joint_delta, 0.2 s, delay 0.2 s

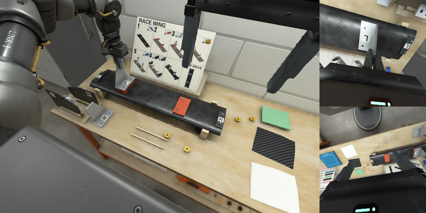R joints 144 0 -82 100 -84 55 -163, 316 22 542, 0 0 -100, 0 100 0, 110. L joints 106 43 -126 65 -72 21 113, 595 491 201, 0 0 -100, -2 100 0, 6. Torso joints 810. Base. Head 26 52. Camera 118 33 678, 55 27 -79, 44 -90 0

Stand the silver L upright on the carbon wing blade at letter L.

R500501501502500500501500 L498500502502502499502494 B500500500 E500500
